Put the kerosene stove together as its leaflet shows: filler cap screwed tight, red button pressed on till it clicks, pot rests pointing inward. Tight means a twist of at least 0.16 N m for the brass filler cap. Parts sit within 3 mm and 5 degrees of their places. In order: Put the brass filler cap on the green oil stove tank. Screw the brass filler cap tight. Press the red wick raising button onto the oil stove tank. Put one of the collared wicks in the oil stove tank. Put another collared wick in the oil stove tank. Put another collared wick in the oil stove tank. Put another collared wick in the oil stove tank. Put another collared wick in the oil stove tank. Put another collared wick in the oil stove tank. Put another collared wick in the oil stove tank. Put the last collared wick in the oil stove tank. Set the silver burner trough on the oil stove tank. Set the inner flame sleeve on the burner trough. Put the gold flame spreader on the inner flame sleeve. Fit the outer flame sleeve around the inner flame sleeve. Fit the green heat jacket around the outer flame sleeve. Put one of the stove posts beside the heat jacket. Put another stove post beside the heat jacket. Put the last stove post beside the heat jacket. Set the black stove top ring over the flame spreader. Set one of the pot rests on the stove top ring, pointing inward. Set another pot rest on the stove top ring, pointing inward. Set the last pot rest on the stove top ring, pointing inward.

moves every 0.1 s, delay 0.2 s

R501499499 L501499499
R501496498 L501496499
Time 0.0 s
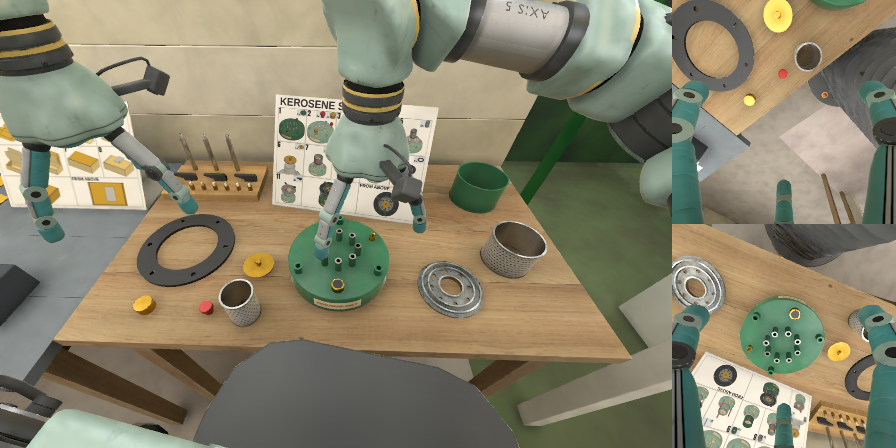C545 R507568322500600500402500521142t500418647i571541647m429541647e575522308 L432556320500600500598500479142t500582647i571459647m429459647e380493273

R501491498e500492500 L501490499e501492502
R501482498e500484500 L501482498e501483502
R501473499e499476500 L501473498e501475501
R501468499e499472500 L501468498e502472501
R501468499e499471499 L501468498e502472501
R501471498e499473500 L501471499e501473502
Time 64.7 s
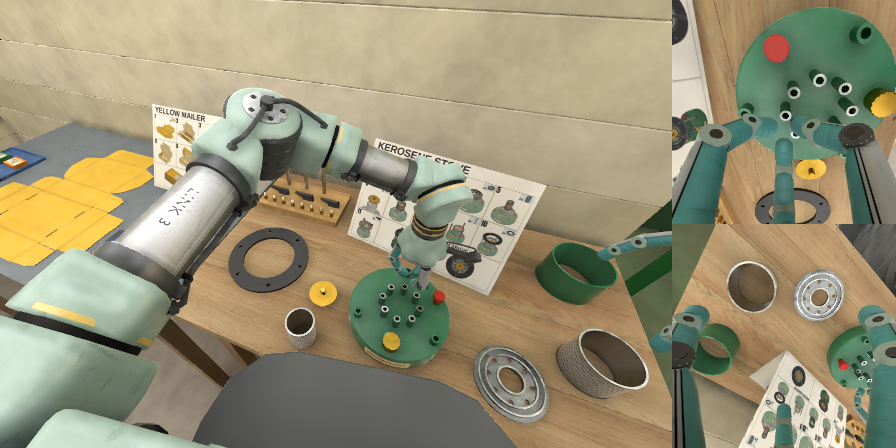C545 R613586298500600500402500522142t500418647i571541647m429541647e640542235 L534627338500600500515500401013t500515644i513492643m488493643e464543337

L426502527500465500500e432505504
L426502527499465501500e434508500
L426503527499465501500e436508496
L426503527500465500500e439506492
L426504527500466500500
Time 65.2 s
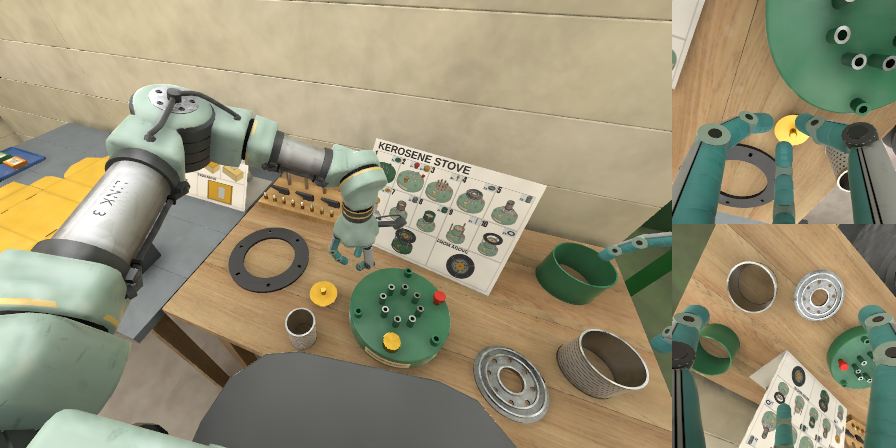C545 R613586298500600500402500522142t500418647i571541647m429541647e640542235 L503628351500600500563500422025t500521646i518490647m482490646e435544339

L428503526500467500500
L433503525500469501500
L443507521500473501500
L455512516500479501500
L470516510500486500500
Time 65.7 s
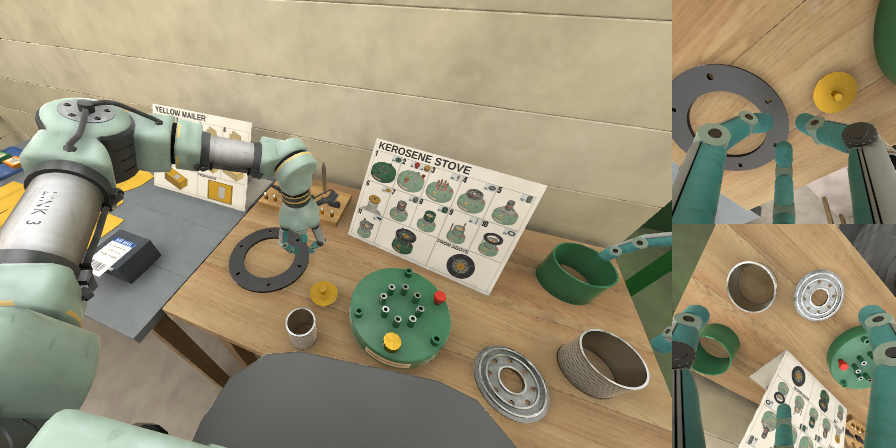C545 R613586298500600500402500522142t500418647i571541647m429541647e641542235 L474630363500600500592499461025t500521646i518490647m482490646e412546333

L484517505
L493512502501497500500
hold
hold
hold
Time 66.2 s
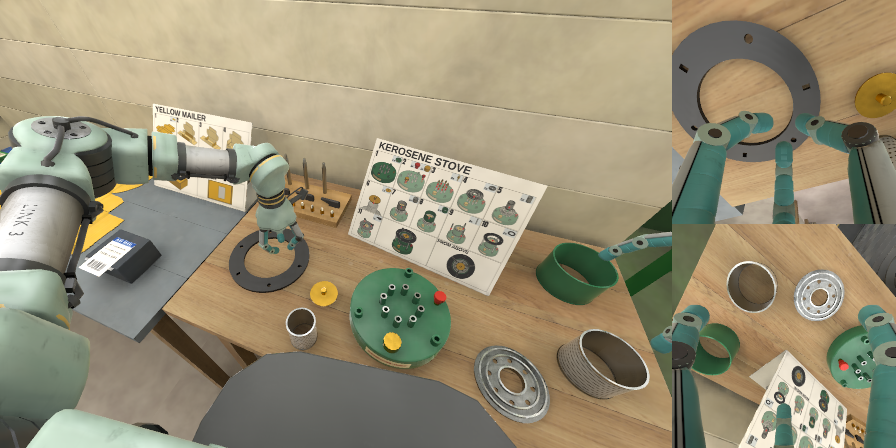C545 R613586298500600500402500522142t500418647i571541647m429541647e641542235 L464637367500600500597500477025t500521646i518490647m482490646e408550332

hold
hold
B500501497
B498504489
B497509477
L499499498500500500500 B496515465
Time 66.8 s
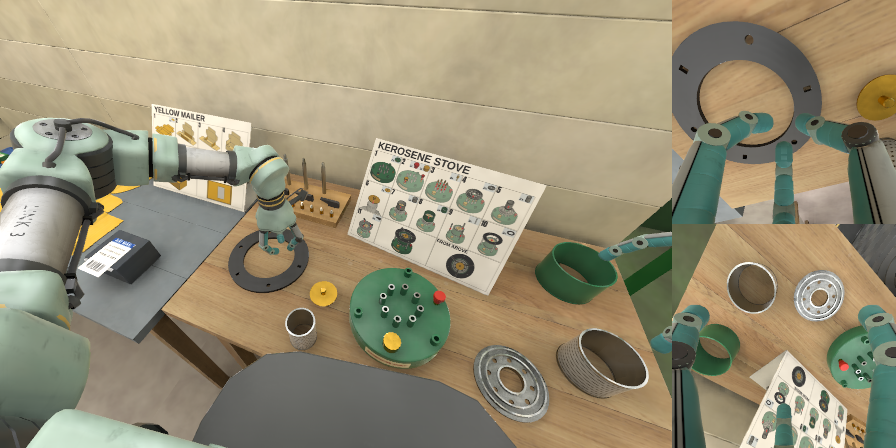C545 R613586298500600500402500522142t500418647i571541647m429541647e640542234 L463637367500600500597500477025t500521646i518490647m482490646e407550332

B494519453
L497499499 B493523444
B492526436
B492529430
B491531425
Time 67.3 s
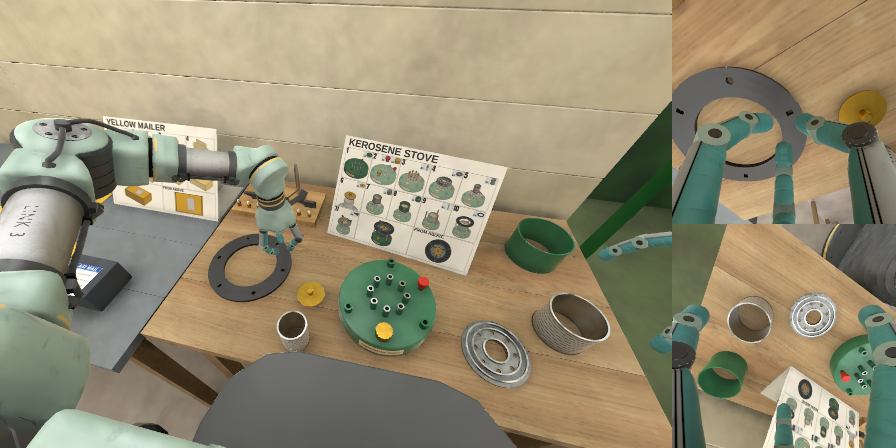C545 R613586298500600500402500522142t500418647i571541647m429541647e640542235 L463637367500600500597500477025t500521646i518490647m482490646e408550332

B491531423
B492531423
B492531425
B492529429
B492526435
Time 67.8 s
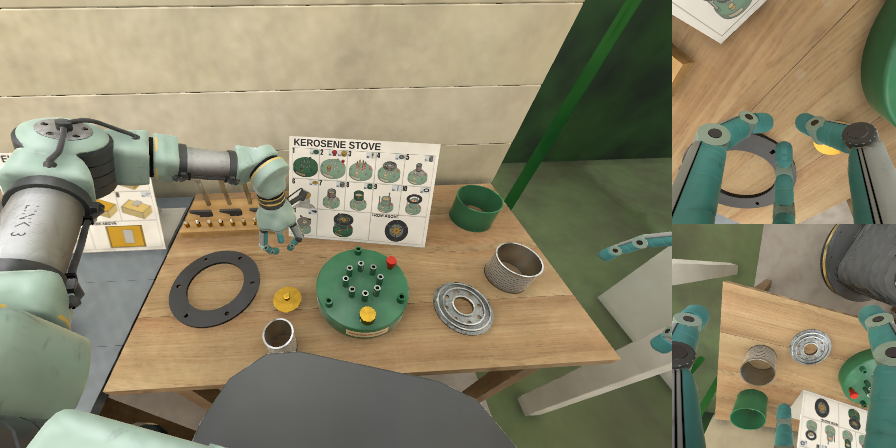C545 R613586298500600500402500522142t500418647i571541647m429541647e640542235 L464637367500600500597500477025t500521646i518490647m482490646e408550332

B493523443
L500499499 B494520452
B495515463
B497510474
B499505487
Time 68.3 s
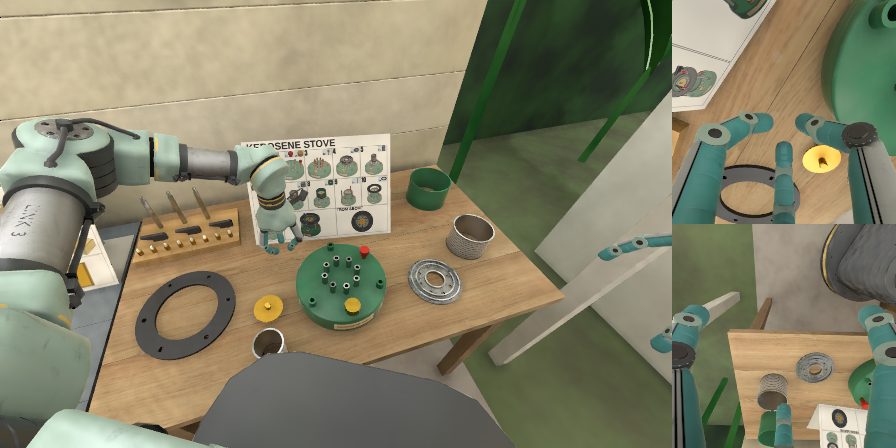C545 R613586298500600500402500522142t500418647i571541647m429541647e641542235 L464637367500600500597500477025t500521646i518490647m482490646e409550332

hold
hold
hold
hold
hold
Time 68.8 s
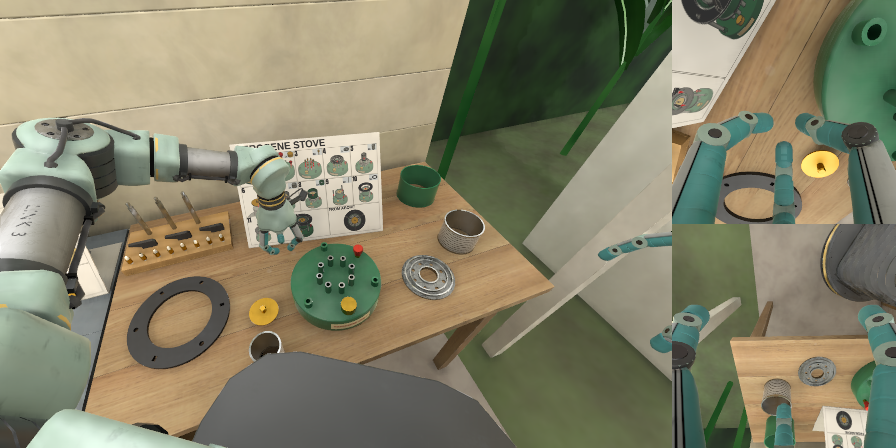C545 R613586298500600500402500522142t500418647i571541647m429541647e640542234 L464637367500600500597500477025t500521646i518490647m482490646e408550332

hold
hold
hold
hold
hold
L498499499
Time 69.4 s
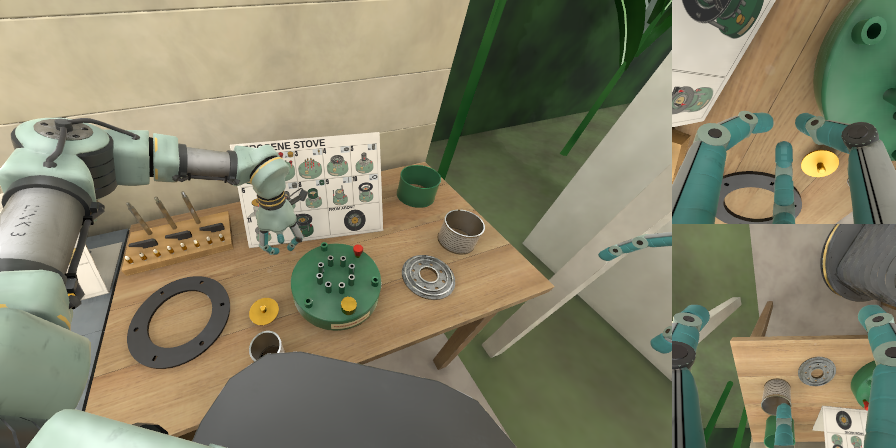C545 R613586298500600500402500522142t500418647i571541647m429541647e641542235 L464637367500600500597500477025t500521646i518490647m482490646e408550332

L493498497500498500500
L484498495500494500500
L469497493500488500500
L454496492500482500500
L440495493500477500500
L430495496500472500500
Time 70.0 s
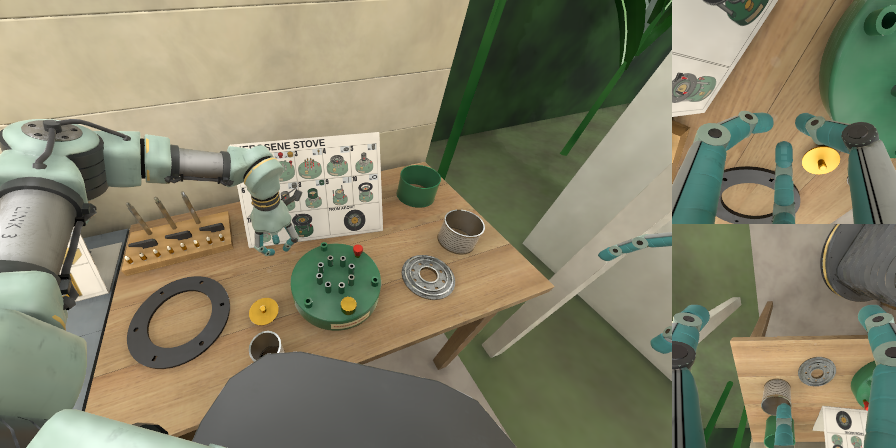C545 R613586298500600500402500522142t500418647i571541647m429541647e640542235 L457636366500600500599500485025t500521646i518490647m482490646e401550328

L426495505500469500500
L427495515500468500500
L434495529500469500500
L443496538500471500500
L454501541500475500500
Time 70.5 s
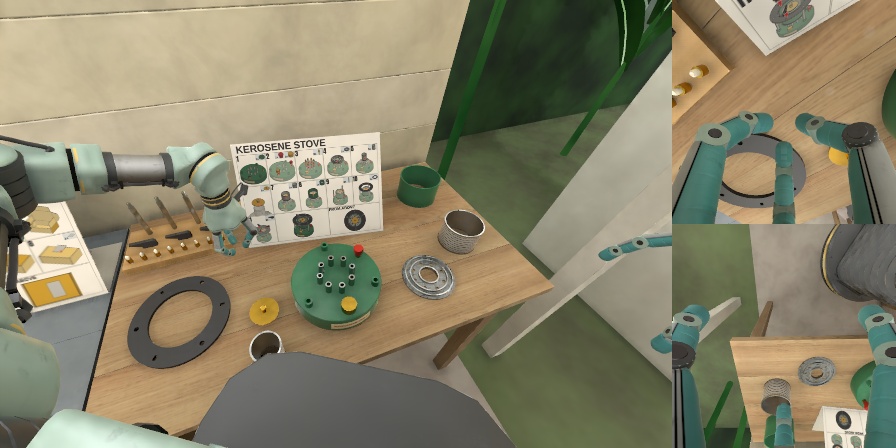C545 R613586298500600500402500522142t500418647i571541647m429541647e641542235 L428635369500600500596500528025t500521646i518490647m482490646e385551318

L465507536500481501500
L477512525501487501500
L487514513501493501500
L494510505
hold
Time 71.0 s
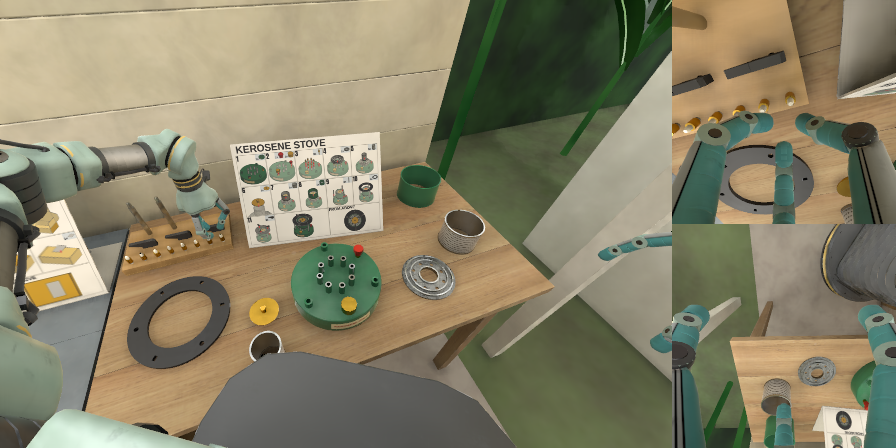C545 R613586298500600500402500522142t500418647i571541647m429541647e641542234 L412637383500600499583500556025t500521646i518490647m482490646e389555321

hold
hold
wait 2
L501499498
hold
hold
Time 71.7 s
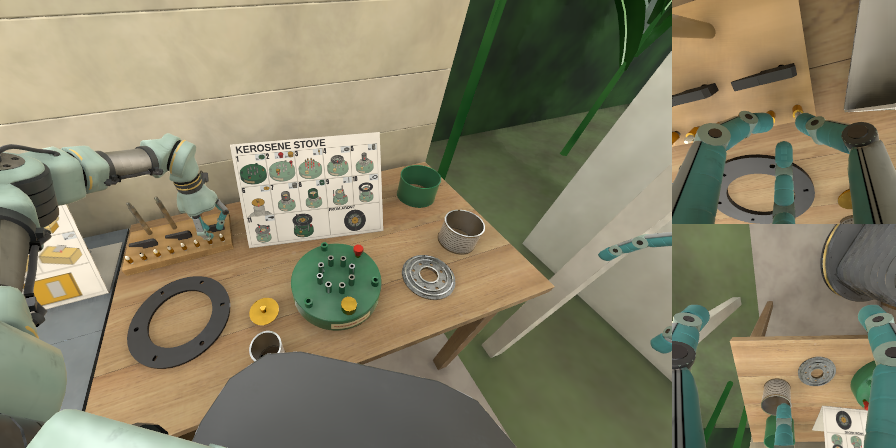C545 R613586298500600500402500522142t500418647i571541647m429541647e641542235 L411640385500600500582500557025t500521646i518490647m482490646e390556321

hold
L506500501
L511503502
L512511503
L509518502
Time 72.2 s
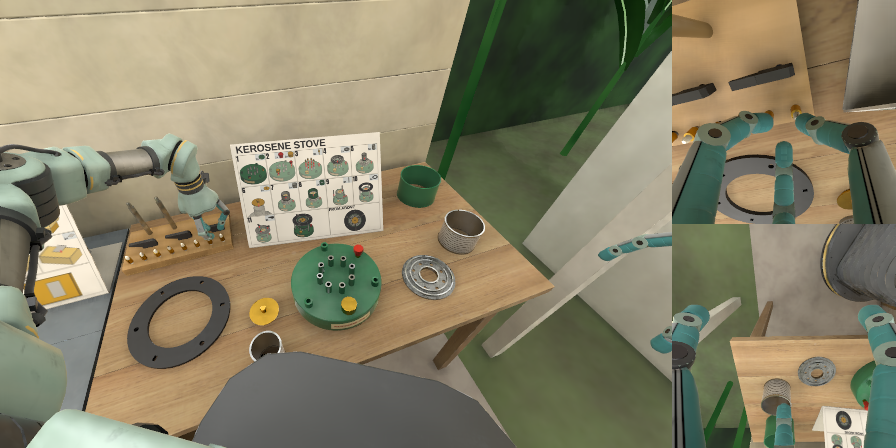C545 R613586298500600500402500522142t500418647i571541647m429541647e641542235 L413640385500600500582500557025t500521646i518490647m482490646e391556322

L505520501
L502518499t500496500i496502500m503502500
L500511499t500495500i495503500m504502500
Lm504502500
L500501499t500495500i495503499m504502500
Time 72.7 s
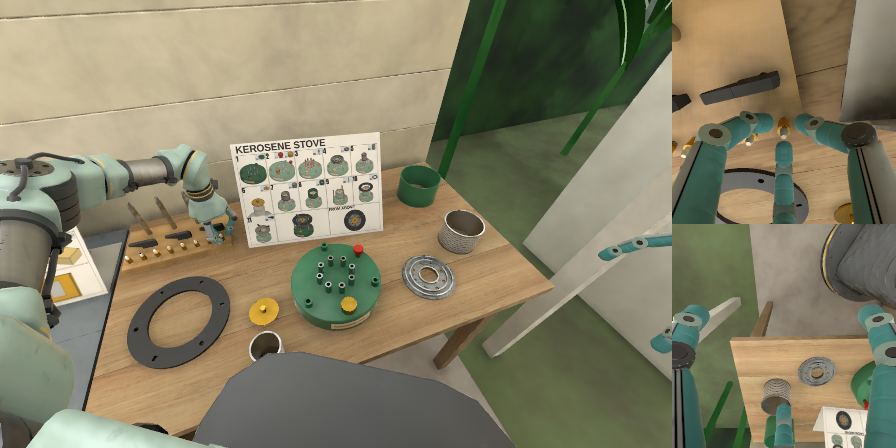C545 R613586298500600500402500522142t500418647i571541647m429541647e641542235 L415648386500600500582500557020t500518646i515491647m484491647e394561324

Lt500495500i495503500m504502500
L500500499t500495500i495503500m504503500
L500500499t500495500i496502500m504503500
L500501498t500498499i496502498m503502498
L500500498t500494496i491505494m509505494
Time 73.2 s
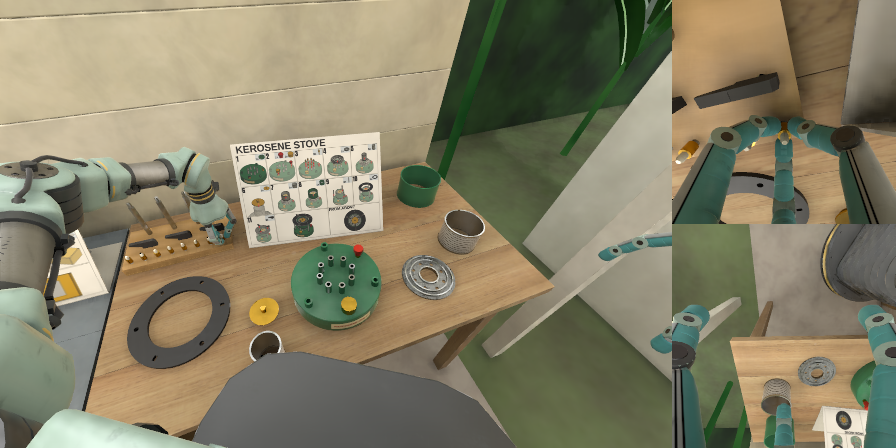C545 R613586298500600500402500522142t500418647i571541647m429541647e641542235 L415648386500600500582500557009t500512647i510494648m488493647e394561324

L499493498t500491494i486508491m513508491
L500483498t500490494m514507492
L505471494m513507493
L512465488
L525467476t500491496
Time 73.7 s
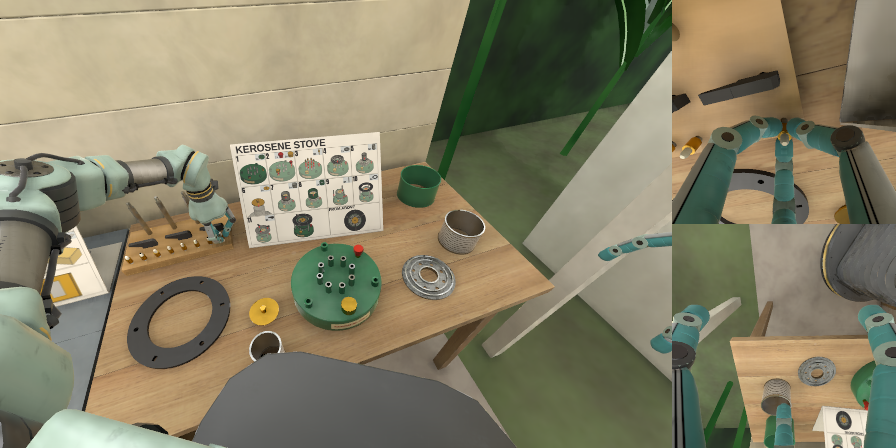C545 R613586298500600500402500522142t500418647i571541647m429541647e641542234 L416644385500600500582500557007t500512646i509495646m489494646e393559323

L536473465
L546480457e494483495
L549485455
L552487456
L554488458
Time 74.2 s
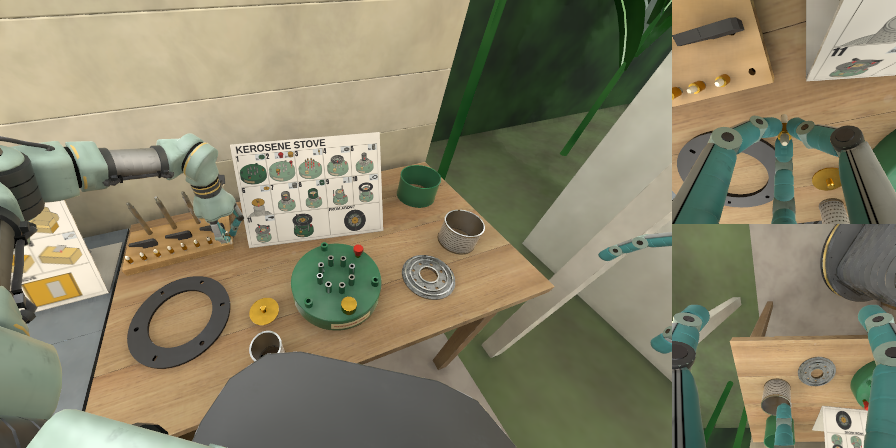C545 R613586298500600500402500522142t500418647i571541647m429541647e641542235 L431634372500600501582500557007t500512646i509495646m489494646e388550320

L557488461
L559488465
L560488468
L561487471
L563488475
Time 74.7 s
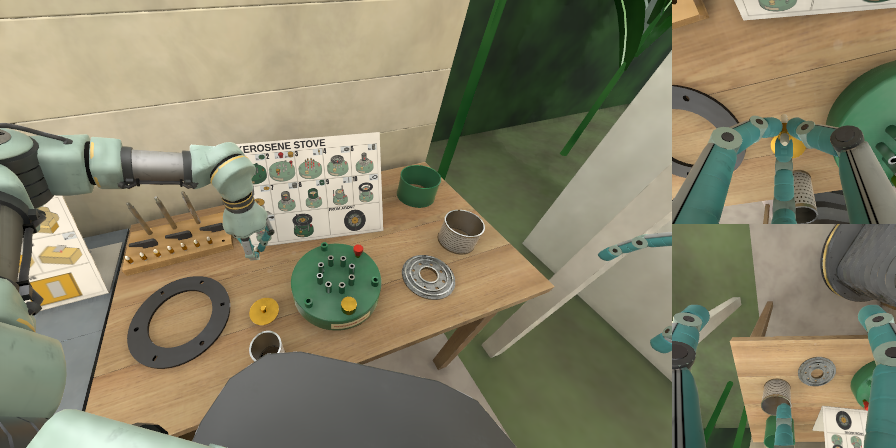C545 R613586298500600500402500522142t500418647i571541647m429541647e641542235 L455629355500600501582500557007t500512646i509495646m489494646e395548325

L564488478
L565488482
L566488485
L567489488
L566491490e563497516
